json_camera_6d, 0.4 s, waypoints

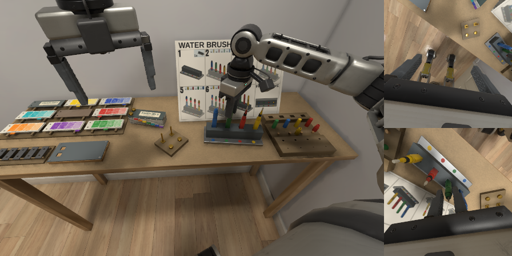R 127 -53 514, 0 71 71, -63 55 -55, 22. L -135 -72 290, 0 71 71, 91 -29 29, 110. Camera 447, 0 -71 -71
{"right": {"position": [0.127, -0.053, 0.514], "rotation": [0.773, 0.446, -0.451, -0.634, 0.547, -0.546], "gripper": 0.022}, "left": {"position": [-0.135, -0.072, 0.290], "rotation": [-0.410, -0.644, 0.646, 0.912, -0.290, 0.290], "gripper": 0.110}}

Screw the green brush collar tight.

{"right": {"position": [0.127, -0.053, 0.515], "rotation": [0.772, 0.447, -0.452, -0.635, 0.546, -0.546], "gripper": 0.000}, "left": {"position": [-0.134, -0.072, 0.290], "rotation": [-0.411, -0.644, 0.645, 0.912, -0.290, 0.291], "gripper": 0.110}}
